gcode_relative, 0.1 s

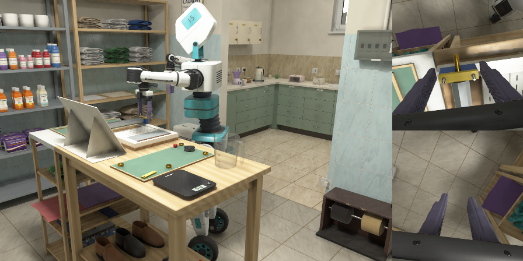R 378 -361 177, 0 -1 -100, 19 98 0, 38. L 394 111 91, 1 0 -100, -86 51 -1, 84. Base. Camera -470 2057 572, 25 -93 -26, -97 -26 1

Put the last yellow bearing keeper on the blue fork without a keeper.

T2 G91 G1 X-0.3 Y2.0 Z10.0 A0.0 B0.1 C-0.5 S84.0
